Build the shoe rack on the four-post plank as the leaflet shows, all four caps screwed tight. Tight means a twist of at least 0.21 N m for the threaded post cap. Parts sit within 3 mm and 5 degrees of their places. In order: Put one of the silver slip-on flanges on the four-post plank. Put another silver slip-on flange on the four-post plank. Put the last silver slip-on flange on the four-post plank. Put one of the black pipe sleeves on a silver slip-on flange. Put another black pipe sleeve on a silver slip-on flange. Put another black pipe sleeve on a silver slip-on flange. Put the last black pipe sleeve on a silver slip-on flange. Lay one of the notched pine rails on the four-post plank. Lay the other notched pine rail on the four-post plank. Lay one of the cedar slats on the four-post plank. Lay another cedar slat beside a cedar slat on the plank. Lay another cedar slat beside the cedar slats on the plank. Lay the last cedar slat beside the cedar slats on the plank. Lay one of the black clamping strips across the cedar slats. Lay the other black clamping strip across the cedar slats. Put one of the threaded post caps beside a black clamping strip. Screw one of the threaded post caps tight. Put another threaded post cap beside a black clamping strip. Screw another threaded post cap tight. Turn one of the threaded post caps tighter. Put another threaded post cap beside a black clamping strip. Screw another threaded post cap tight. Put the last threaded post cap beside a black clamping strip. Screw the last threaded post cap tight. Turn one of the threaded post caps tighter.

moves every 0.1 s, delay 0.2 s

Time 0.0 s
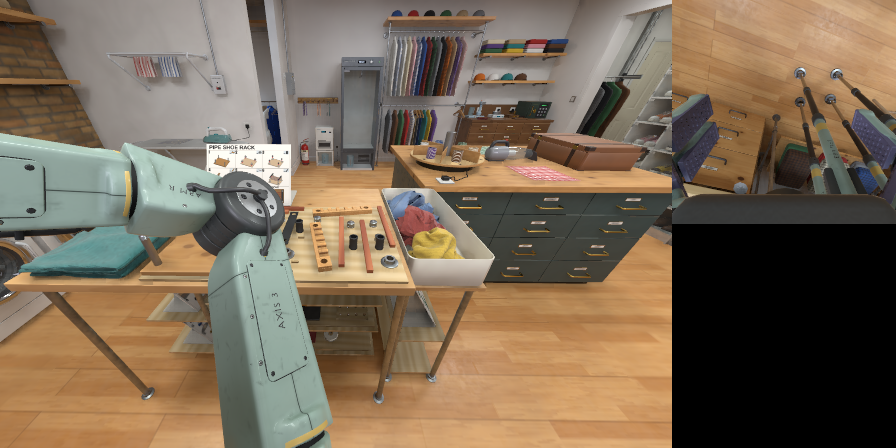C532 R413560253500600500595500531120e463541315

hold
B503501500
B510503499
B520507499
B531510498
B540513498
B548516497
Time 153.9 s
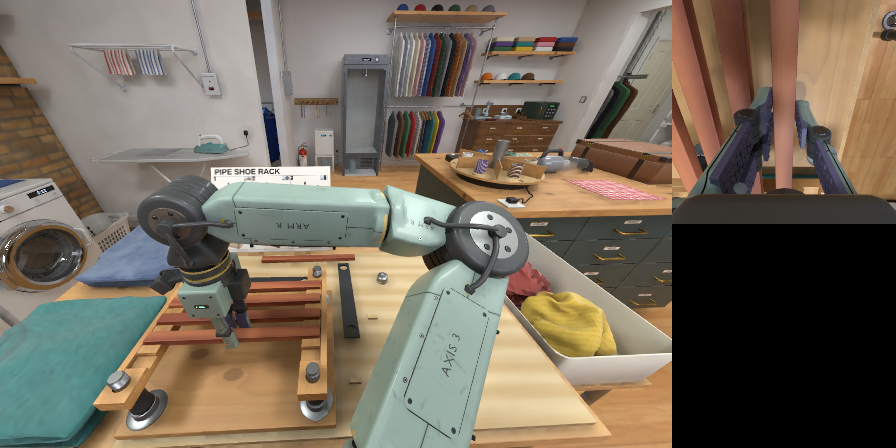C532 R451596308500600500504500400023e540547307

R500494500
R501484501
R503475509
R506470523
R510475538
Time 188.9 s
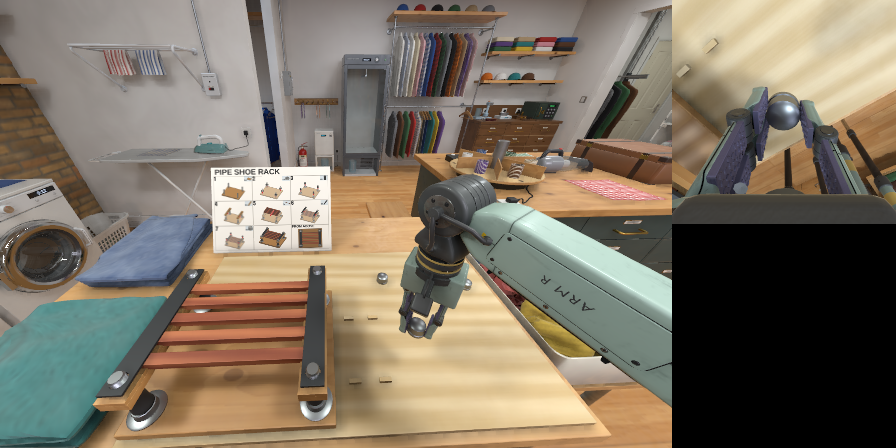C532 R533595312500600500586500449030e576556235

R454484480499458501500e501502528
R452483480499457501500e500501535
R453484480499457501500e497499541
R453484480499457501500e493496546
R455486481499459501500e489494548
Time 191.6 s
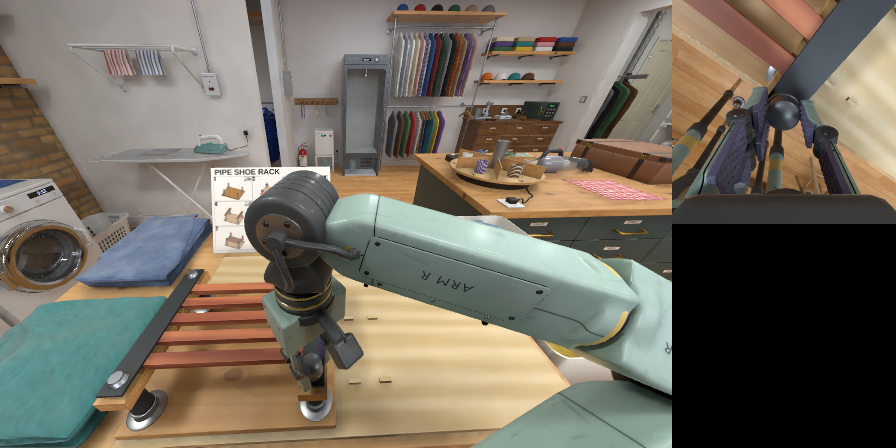C532 R488589292500600500584500554030e571549264

R499501500500558500500e500497495
R499501499500559500500e500498497
R499501499500558500500e500500499
R499501499500558500500e500501501
R499501499500557500500e501502502
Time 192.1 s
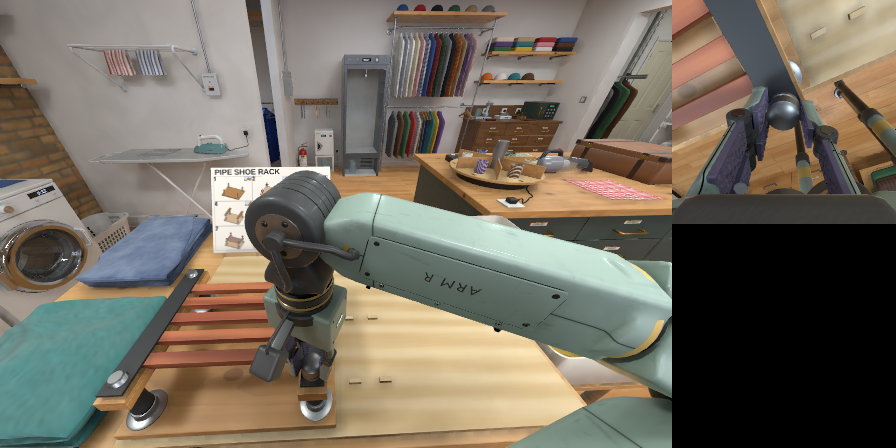C532 R488589292500600500587500451030e570547261

R499501499500557500500e500501503
R498501499500558500500e501501502
R498501500500557500500e499500502
R498501500500558500500e499499502
R498501500500557500500e500500502
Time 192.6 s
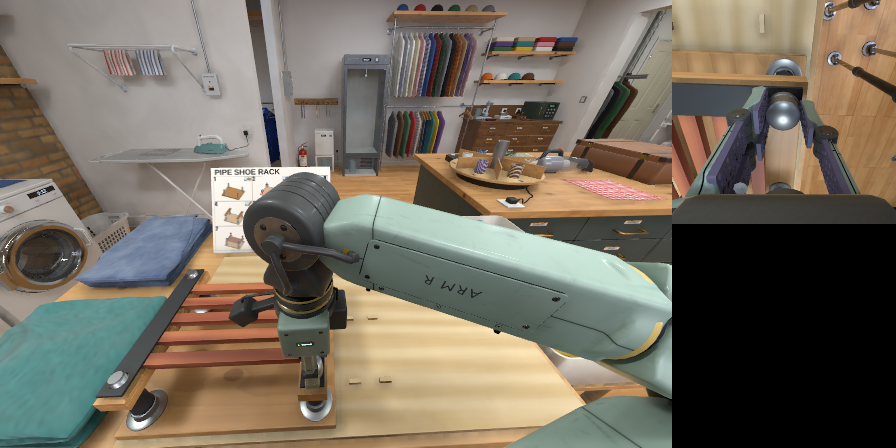C532 R488589291500600500497500400030e571548261

R498501500500558500500e500500503
R498501500500558500500e500501503
R498500500500558500500e499500503
R498500500500559500500e499500502
R498500500500558500500e499499502
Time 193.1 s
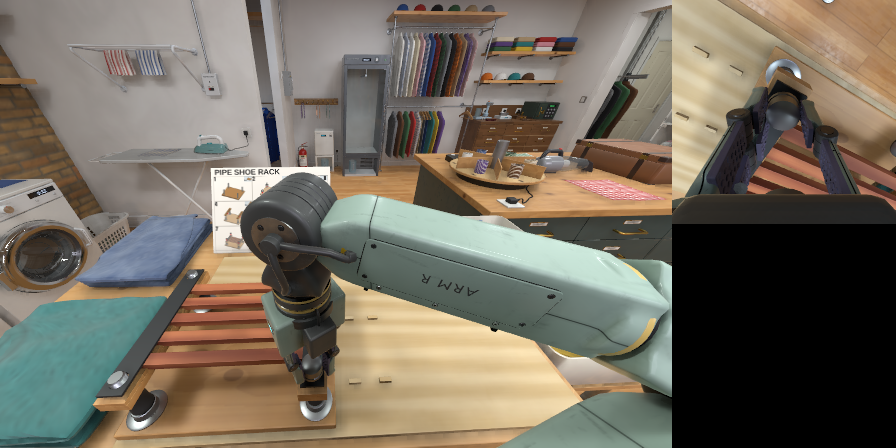C532 R487589291500600500410500456030e570547262

R498500500500559500500e499500503
R498500500500558500500e499500503
R498500500500557500500e499501503
R499500500500558500500e499499500
R499500501500558500500e499498500
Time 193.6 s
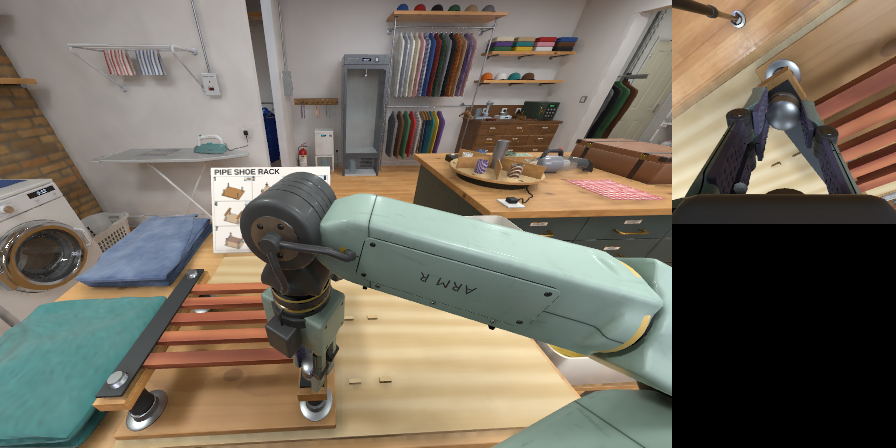C532 R487589292500600500420500560030e570548263

R499500501500554500500e499498500
R499500500500533500500
R499500500500513500500e499499499
hold
hold
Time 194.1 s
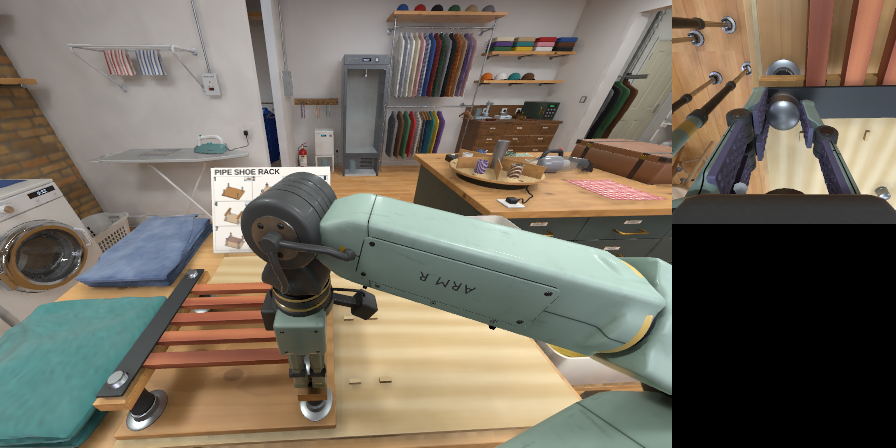C532 R487589292500600500501500600030e570547262

R499500500500500501515
R499500500500500501511
hold
hold
R500500500500496500500
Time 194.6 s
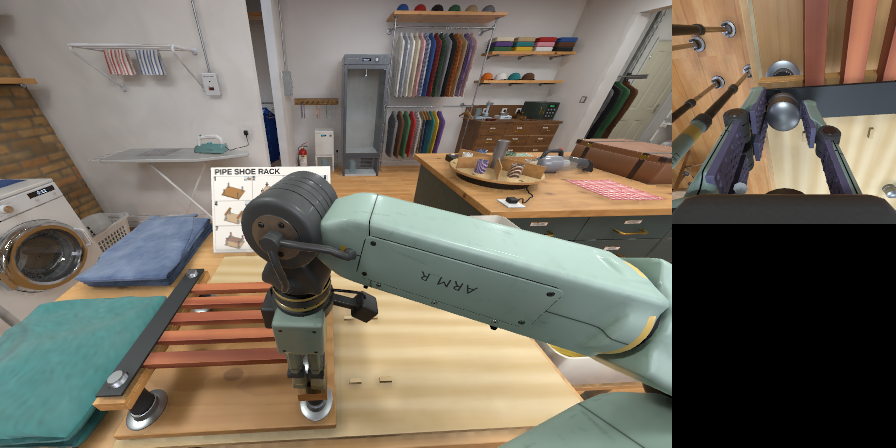C532 R487589292500600500503500600037e570547262

R500500500500475500500e500504507
R500500500500453499500
R500500500500444499500e502521527
R500501501500441500500e500516519
R500500500500441500500e500507508
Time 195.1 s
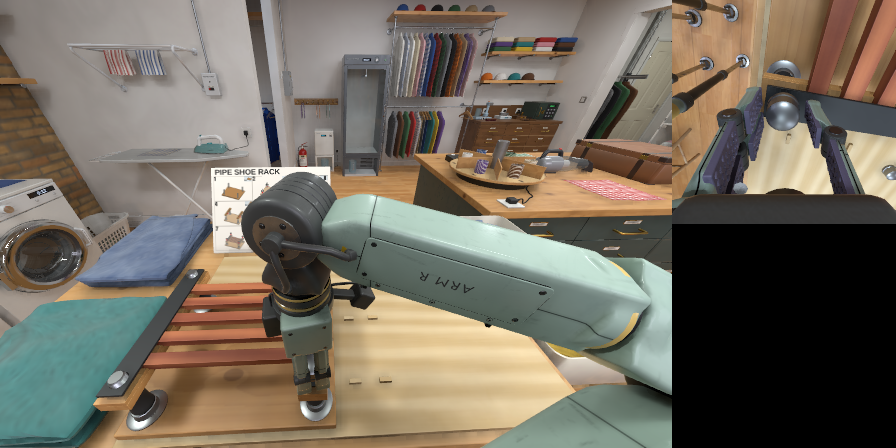C532 R487589292500600500468500595041e571551267

R500500499500441500500e500503503
R500500500500441500500e499500500
R501500501500442500500e500499498
R501499500500442500500e500498497
R500500500500441500500e500499498
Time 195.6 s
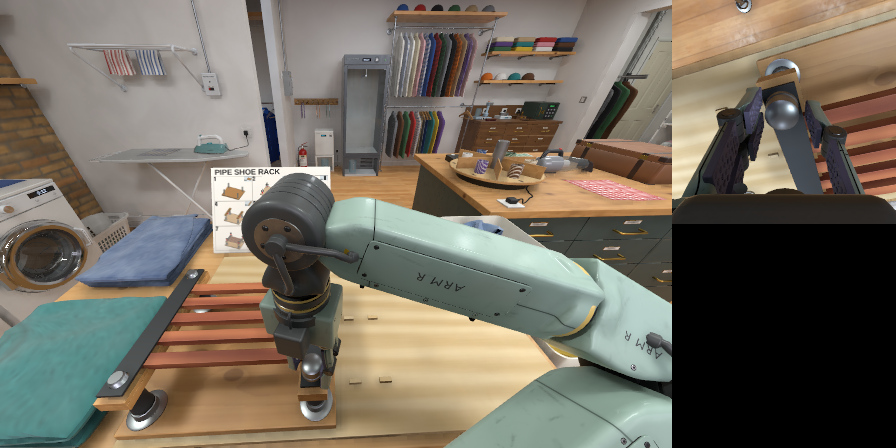C532 R487589292500600500401500513041e571555272

R500500500500440500500e500500499
R501500500500441500500e501502500
R500500500500442500500e501501500
R500500499500443500500e500499498
R500499500500443500500e500498497
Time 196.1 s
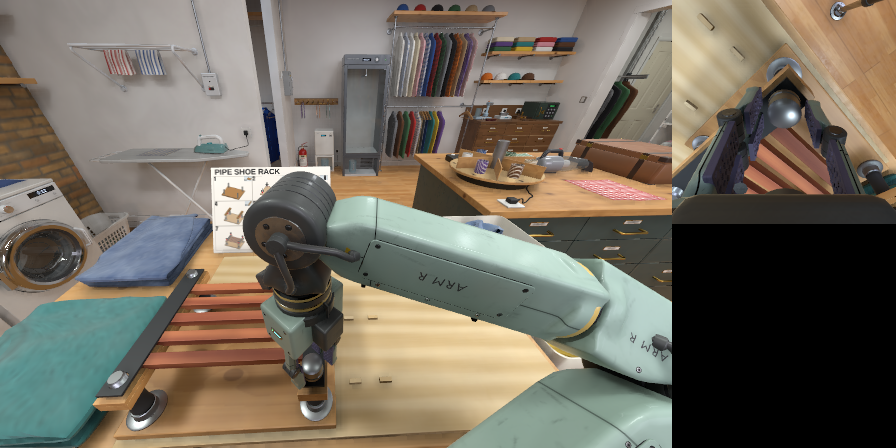C532 R487589292500600500444500417041e571555271

R500499500500441500500e502500498
R500500500500441500500e501501500
R500501500500441500500e500501500
R500500500500442500500e500500500
R500500500500441500500e500499499
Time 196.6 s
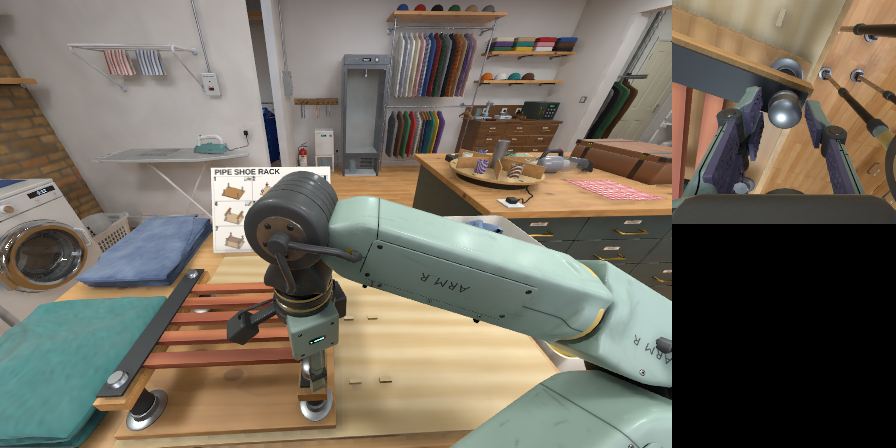C532 R487589292500600500549501413041e571555271

R500500500500442500500e500499499
R500500500500441500500e500499499
R500500500500440500500e500499500
R501501500500442500500e500501501
R500501500500442500500e499515517
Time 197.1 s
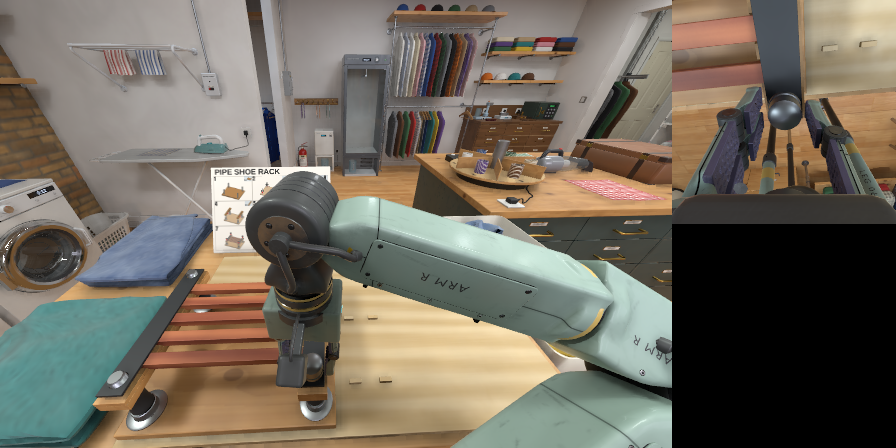C532 R487589292499600500600501505041e571555271

R500500500500446500500
R500500501500465500500e494522527
hold
hold
hold
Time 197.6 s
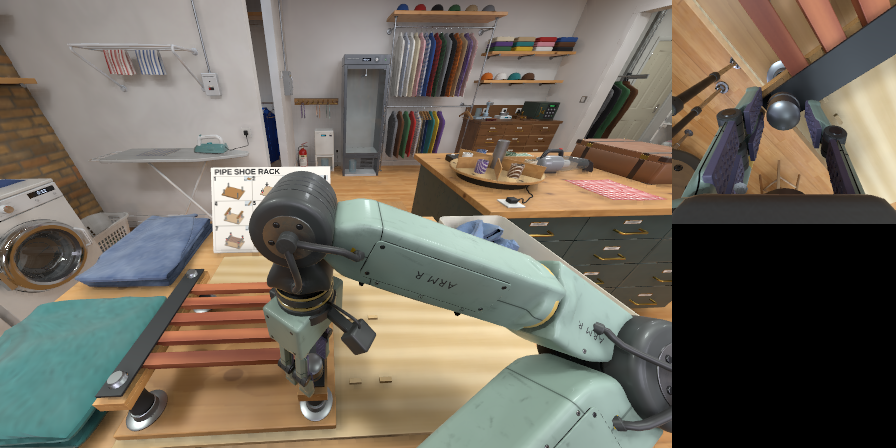C532 R487589292499600499554501584041e570564280

R500500500500500500460
hold
hold
hold
hold
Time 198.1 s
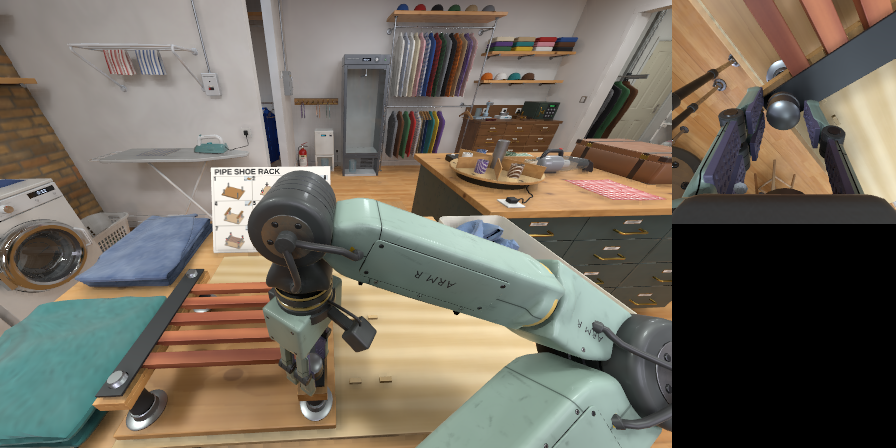C532 R487589292500600499553501585036e570563280

hold
R500500500500504500500
R500500500500524500500
R500501500500546500500e505467461
R500500499500556500500
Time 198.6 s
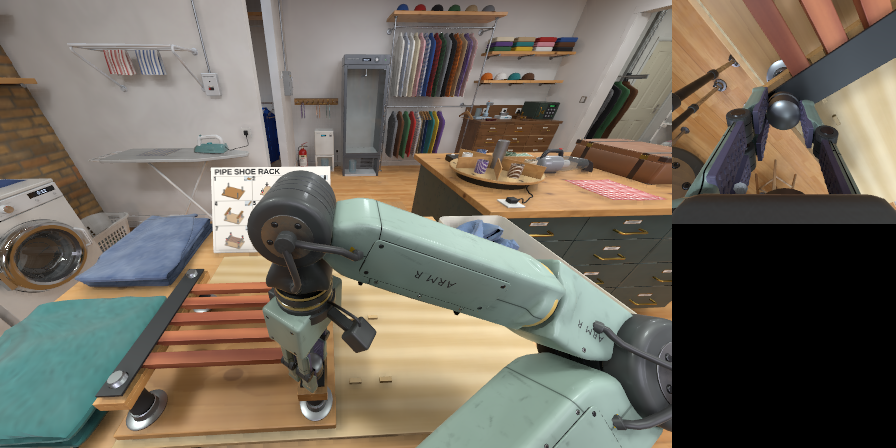C532 R487589292500600499555501584030e570563280

R500500499500557500500e499469462
R500500499500556500500e498484481
R500500499500556500500e499496495
R500500499499558500500e500500500
R499500499499557500500e500501502
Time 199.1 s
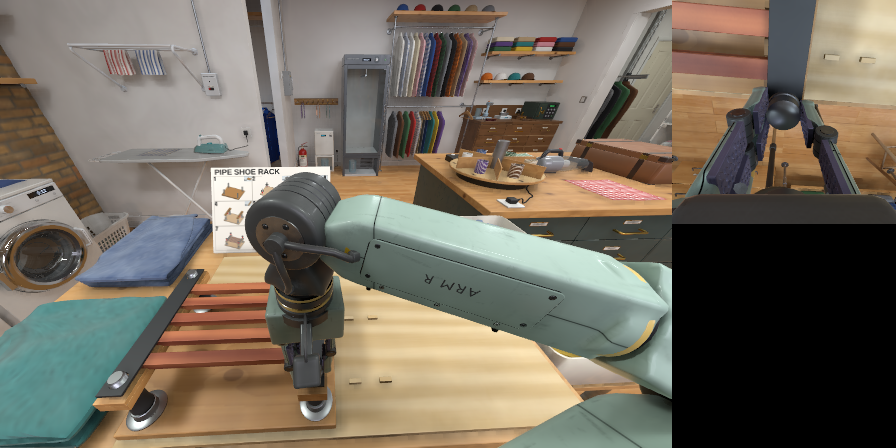C532 R488589292500600500600500501030e571548262

R499500499500557500500e499498498
R499500499500557500500e499497497
R499500499500557500500e500499500
R499500500500559500500e500500502
R499500500500558500500e500500502
